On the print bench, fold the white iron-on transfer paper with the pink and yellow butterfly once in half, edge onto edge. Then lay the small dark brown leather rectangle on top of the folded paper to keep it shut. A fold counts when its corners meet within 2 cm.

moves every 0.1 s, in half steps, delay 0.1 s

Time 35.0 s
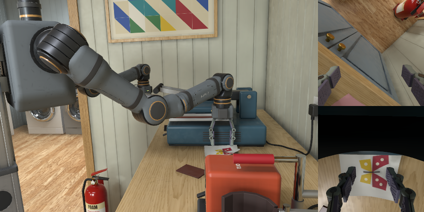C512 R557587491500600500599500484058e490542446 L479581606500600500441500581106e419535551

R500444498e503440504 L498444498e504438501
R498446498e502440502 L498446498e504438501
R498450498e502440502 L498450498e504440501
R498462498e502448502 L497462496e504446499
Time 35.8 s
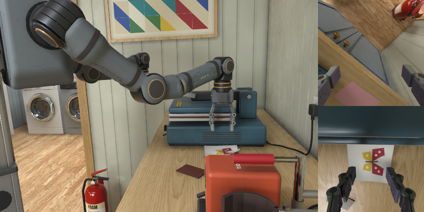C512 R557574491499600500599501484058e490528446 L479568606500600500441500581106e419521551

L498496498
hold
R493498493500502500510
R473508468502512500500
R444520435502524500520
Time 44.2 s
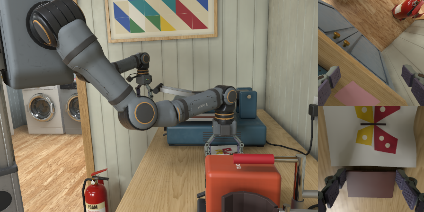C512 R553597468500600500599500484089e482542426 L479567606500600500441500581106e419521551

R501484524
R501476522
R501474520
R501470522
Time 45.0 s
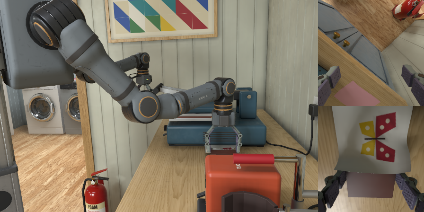C512 R554591476500600499599500484089e484539433 L479568606500600500441500581106e419521551

hold
hold
hold
hold
R497494508502500500500
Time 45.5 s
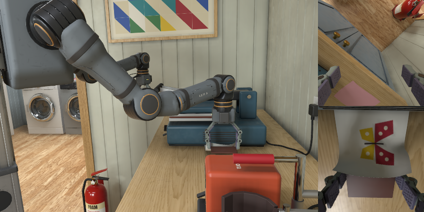C512 R555589478500600499599500484089e485537435 L479567606500600500441500581106e419521551

R499490518
R500488530
R503488534
R503492536502500500500
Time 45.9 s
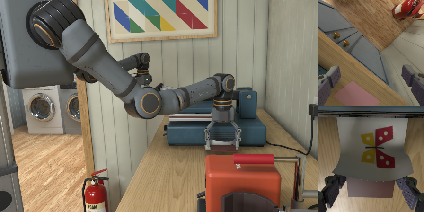C512 R555588481500600500599500484089e486536437 L479567606500600500441500581106e419521551

R503494532
R501496522
hold
hold
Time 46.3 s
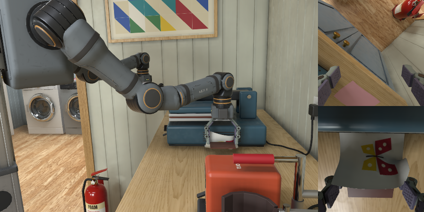C512 R556587486500600501599500484089e487533441 L479568606500600500441500581106e419521551

hold
R496500488
R495500477498498500500
R493502463
R492500457
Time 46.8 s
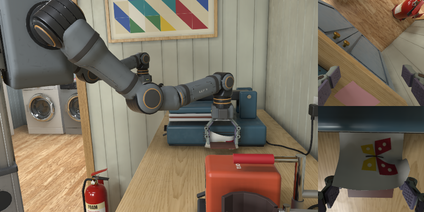C512 R556588485500600501599500484089e487534441 L479568606500600500441500581106e419521551

R491500451
R491498453
R491496453
R491494455
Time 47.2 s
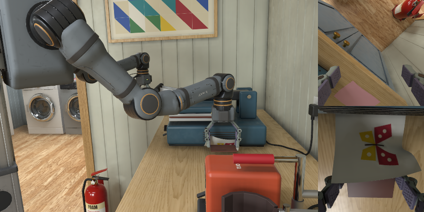C512 R555588478500600500599500485089e485537435 L479567606500600500441500581106e419521551

R492492457
R492492461
R492494473
R493496483
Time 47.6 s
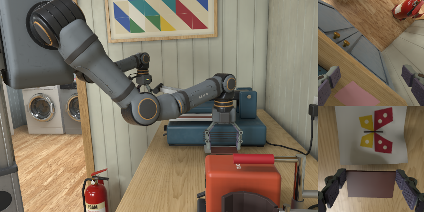C512 R554587471500600500599500485089e484540429 L479568606500600500441500581106e419521551

hold
hold
hold
hold
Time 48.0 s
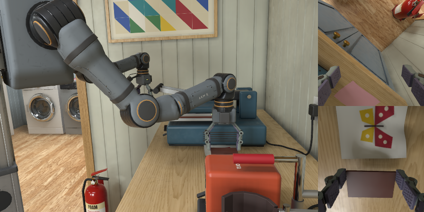C512 R553587469500600500599500485089e484540428 L479568606500600500441500581106e419521551

R498520488
R497540478500502500500
R496552474
R497546476
R498536484
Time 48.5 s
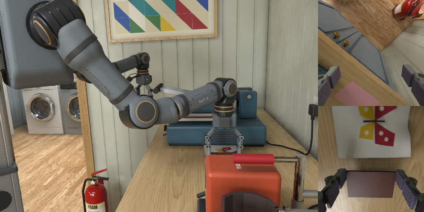C512 R553592467499600500599500484089e483541426 L479568606500600500441500581106e419521551

R496530488
R495520495
hold
hold
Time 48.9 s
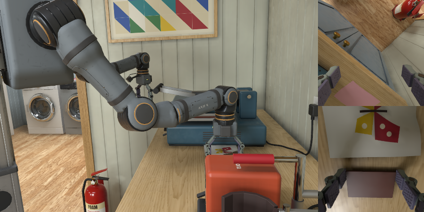C512 R553597465500600500599500484089e482542424 L479567606500600500441500581106e419521551

R498498498
hold
hold
R498498498502500500515
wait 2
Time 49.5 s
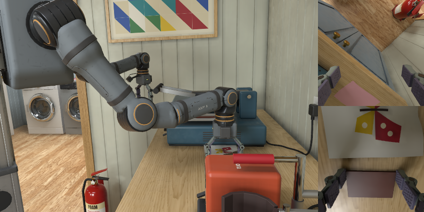C512 R553598465500600500599500484089e482542424 L479567606500600500441500581106e419521551

hold
hold
hold
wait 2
R498476500500504500497
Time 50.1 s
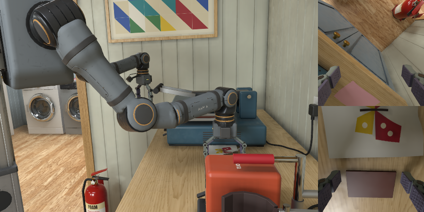C512 R553598465500600501599500484104e482542424 L479568606500600500441500581106e419521551

R498456500502510502481
R498444502511528508500
R496446503520546515465
R496456503529560522500
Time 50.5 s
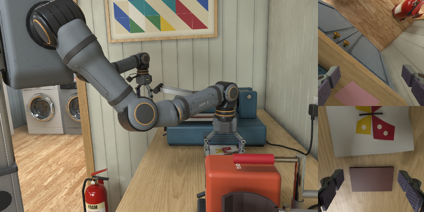C512 R553592465498600503597503476091e483542423 L479568606500600500441500581106e419521551

R497464505532566524467
R497474505534568525500
R497480507534570523488
R499486506534570523500
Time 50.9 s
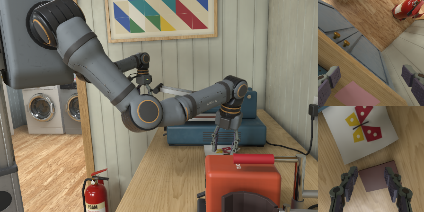C512 R553587466490597522581521446050e486540416 L479567606500600500441500581106e419521551

R499492506534570523490
R499498506534568525500
R499504506534568525491
R499508506534568523500
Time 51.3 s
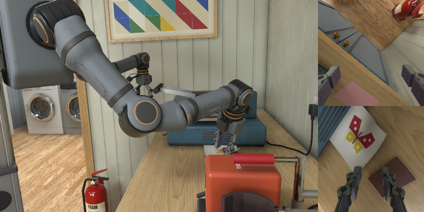C512 R553586468491590543552541425034e485539407 L479567606500600500441500581106e419521551

R499512508534570523491
R499516508534570523500
R499518510534568523500
R501520510529560520500
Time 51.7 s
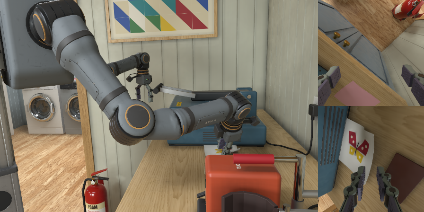C512 R553588469500579561515560422022e481540398 L479567606500600500441500581106e419520551

R502522512525550517500
R501516510516532510500
hold
hold
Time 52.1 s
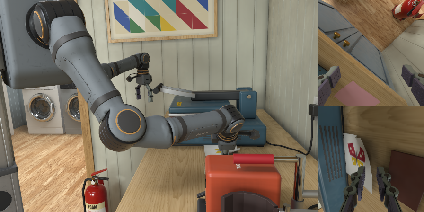C512 R554592471510572569489570429022e476542393 L479567606500600500441500581106e419520551

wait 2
R498498498500500500500
hold
R498498502
R499500508502500500500
R498500514
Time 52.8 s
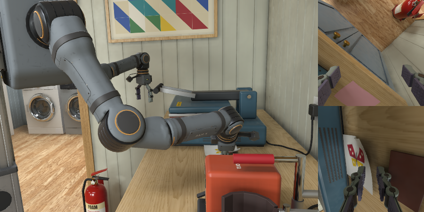C512 R554592471511571569488570430022e476542393 L479567606500600500441500581106e419520551

R499498518
R501494520
R501488520
R501484520
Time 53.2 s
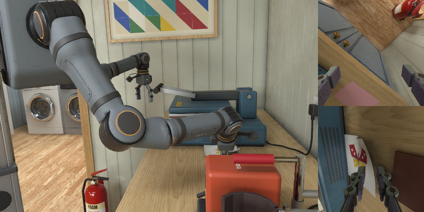C512 R554592473511571570488571430022e476543396 L479567606500600500441500581106e419520551

R501482518
R501484518
R503488518
R500492516
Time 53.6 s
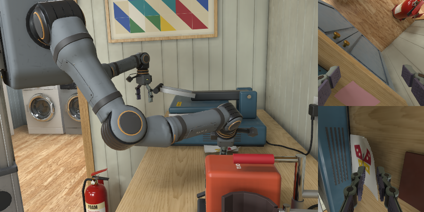C512 R554590477511571570488571430022e476543398 L479567606500600500441500581106e419520551

R499496510
hold
hold
hold
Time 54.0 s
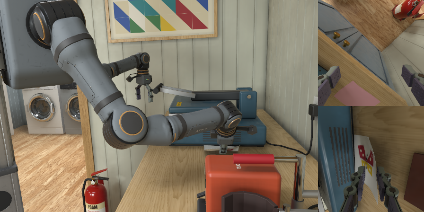C512 R555589479511571570488571430022e477544400 L479567606500600500441500581106e419520551

hold
hold
R498498500500502498478
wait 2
R498496498500500500500
hold
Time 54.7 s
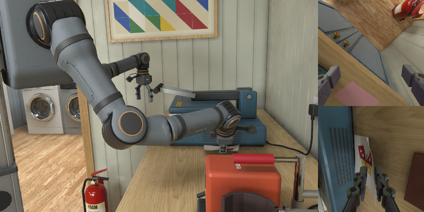C512 R555590479512571570488571430009e476544400 L479567606500600500441500581106e419520551

hold
hold
hold
hold
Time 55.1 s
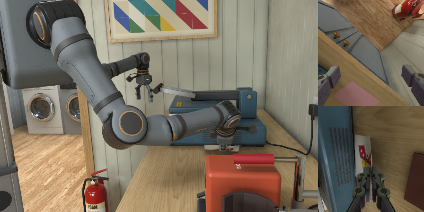C512 R555589479511571570488571430001e476544400 L479567606500600500441500581106e419520551

hold
R499490510488498502500
R501482522474498504500
R505476536460498506500
R506476544453500507500
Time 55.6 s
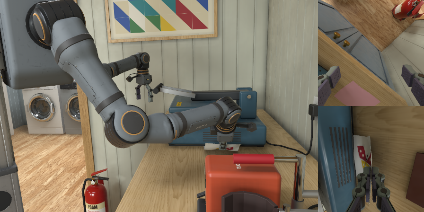C512 R555588480510576565488565425001e477544402 L479567606500600500441500581106e419520551

R505482550451500507500
R506490556449502508500
R506498556451502507500
R506502552453502507500
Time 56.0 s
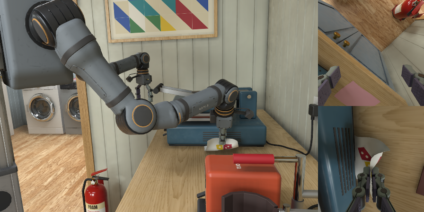C512 R556586488507590543486543411001e482543419 L479567606500600500441500581106e419520551

R502508542462500505500
R499512535474500504500
R497512523
hold
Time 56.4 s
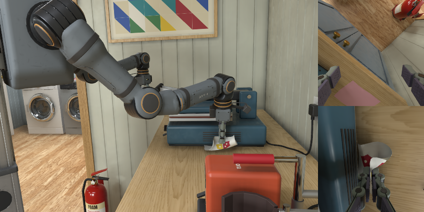C512 R558587494504597523484524404001e486536437 L479567606500600500441500581106e419521551

hold
hold
hold
hold
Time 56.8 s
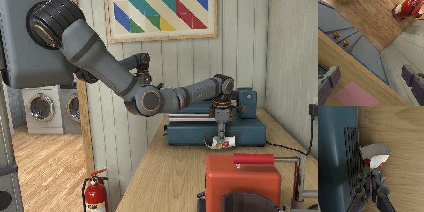C512 R558588496504597522484523404001e486535439 L479568606500600500441500581106e419521551

R498498498
hold
R497496496
R494490489504498499500
R493482479512498498500
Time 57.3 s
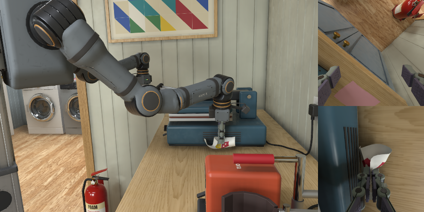C512 R557588496504597523484523404001e486535439 L479568606500600500441500581106e419521551

R493480467524500497500
R492480461532500495500
R493486467526500496500
hold
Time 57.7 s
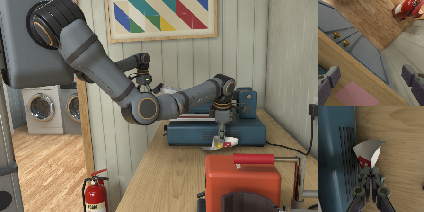C512 R557586491506594534485534407001e484539431 L479568606500600500441500581106e419521551

hold
R498498500502500500500
hold
hold
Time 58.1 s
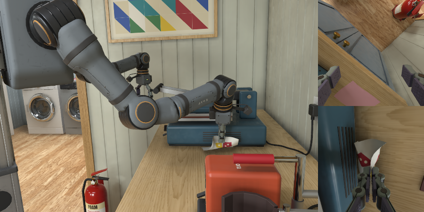C512 R556585490506592538486539409001e483541426 L479568606500600500441500581106e419521551

hold
hold
R495498480516500498500
R495500464532500495500
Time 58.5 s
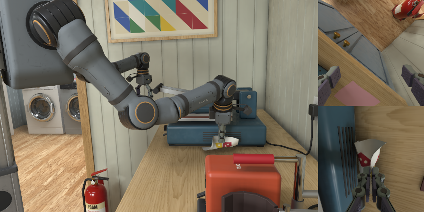C512 R556585489506592539486539409001e483541426 L479567606500600500441500581106e419521551

R491504449546500493500
R490508445549500493500
R489514449549500493500
R491518455546500493500
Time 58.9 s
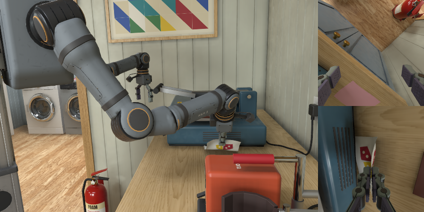C512 R555586482509581558487558420001e480544411 L479567606500600500441500581106e419521551

R494514471532500495500
R497508482
hold
R498500498502500500500
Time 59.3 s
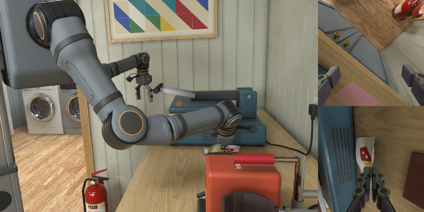C512 R555588478511570571489571431001e477543399 L479567606500600500441500581106e419520551

hold
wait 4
R496496501
hold
hold
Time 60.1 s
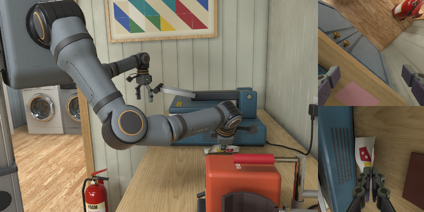C512 R555589478511570571489572431001e477543398 L479567606500600500441500581106e419520551

hold
hold
R498498500
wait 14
R498498498500500500524
hold
hold
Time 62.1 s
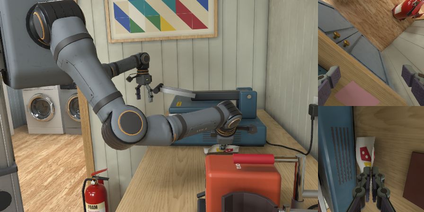C512 R554589478511570571489572431001e476543398 L479567606500600500441500581106e419520551

hold
hold
hold
hold
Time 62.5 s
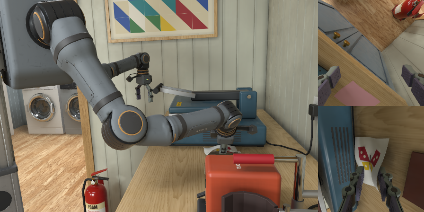C512 R554589478511570571489572431026e476543398 L479567606500600500441500581106e419520551

hold
R497492496500500500504
R497486490
R493476481500500500508
R492468473
R493460467500500498504
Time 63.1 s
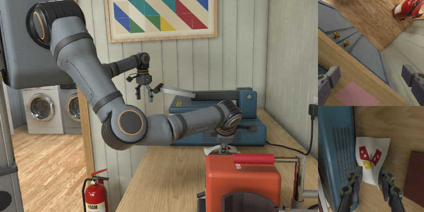C512 R554587477511570571489572431034e477543397 L479568606500600500441500581106e419520551

R493456465
R493460469
R495474480502500500500
hold
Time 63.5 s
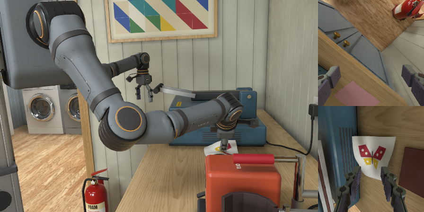C512 R553581471512570571489572431038e477540389 L479567606500600500441500581106e419520551

hold
hold
hold
R497518494498500500494
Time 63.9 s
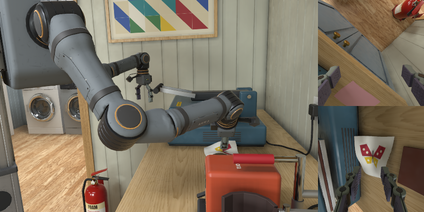C512 R553580470512569571489572432038e477539387 L479567606500600500441500581106e419520551

R501538492496500501489
R501552494
R502552502496500501488
R500542514
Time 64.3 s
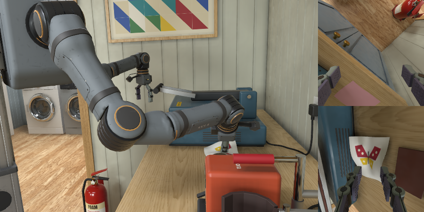C512 R554584470511570570489571431032e477540389 L479567606500600500441500581106e419520551

R501530524
R503518532500500500500
R503508534
R502502526
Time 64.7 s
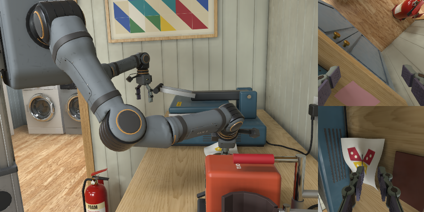C512 R554590473511571570489571430026e476542395 L479567606500600500441500581106e419520551

hold
hold
hold
hold
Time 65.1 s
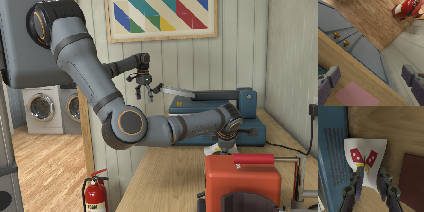C512 R555591476511571570489571430026e477543398 L479568606500600500441500581106e419521551

R498498498500500500474
hold
hold
hold
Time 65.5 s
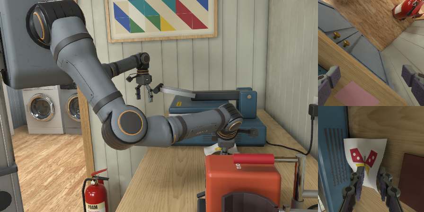C512 R555591476511571570488571430022e477543398 L479567606500600500441500581106e419520551

hold
hold
hold
hold
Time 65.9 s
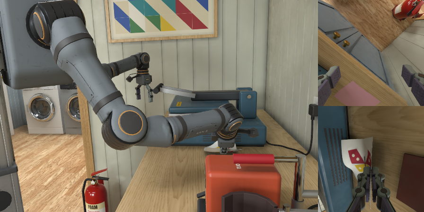C512 R555591476511571570489571430002e477543398 L479567606500600500441500581106e419520551

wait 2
R498494500 L498494498
R498482500e501484506 L498482498e502478502
R498464500e501466506 L498464498e502460502
R498444498e503450504 L498444498e502444502
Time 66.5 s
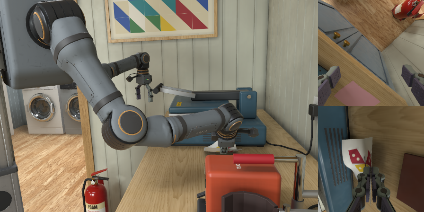C512 R555591476511571570488571430001e477543398 L479567606500600500441500581106e419520551

R498430498e502442500 L496430499e505438503
R498432498e502444502 L496432499e505438503
R498438498e503446504 L496438499e504438501
R498442500e503446506 L496444499e504440501
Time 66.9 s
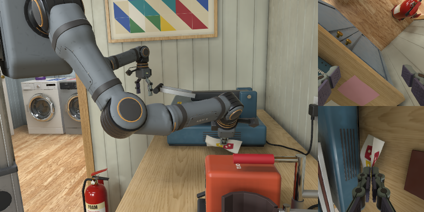C512 R555581476511571570488571430001e477535398 L479557606500600500441500581106e419512551

R498444500e501446506 L498446498e502440502
R498444500e501446506 L498446498e502440502
R498452498e499446508 L496452499e502442500
R498466498e499458510 L496468499e502452500
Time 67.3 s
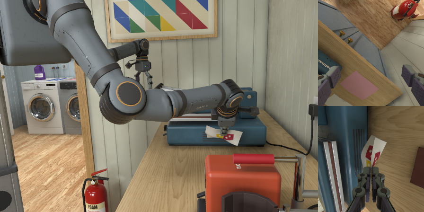C512 R555572476511571570488570430001e477526398 L479549606500600500441500581106e419503551

hold
hold
R498498500
hold
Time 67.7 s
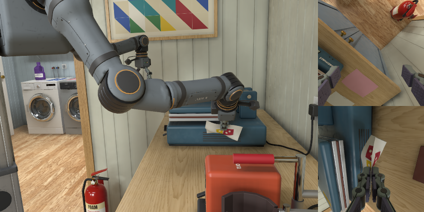C512 R555569476511571570489571430001e477521398 L478545606500600500441500581106e419498551

hold
hold
R498494498 L496494499
R498484498e503486506 L498482498e504480501
R498466500e501470506 L498466498e504464501
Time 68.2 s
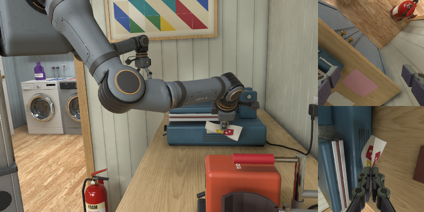C512 R555569476511571570489571430001e477521398 L479545606500600500441500581106e419498551

R498452500e501454506 L498450498e504448501
R498448498e501450506 L496448499e504442501
R496458499e501458506 L496458499e504452501
hold
